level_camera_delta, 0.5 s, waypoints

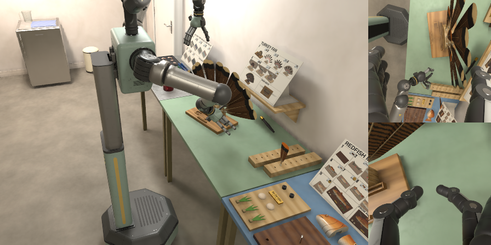R 266 980 1522, 65 70 30, 35 8 -93, 20, tips 0 -19 145, 23 101 131, 0 18 147, -23 102 129. L 89 557 1781, 0 100 -1, 89 0 46, 126, tips 0 76 145, 23 -74 147, 0 -74 147, -23 -74 147. Base. Camera 1120, 1 54 84, 100 -1 0

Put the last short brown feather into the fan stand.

R607529334494509495501t500500500i500502498m500501500r500501499 L500500499 B500500500
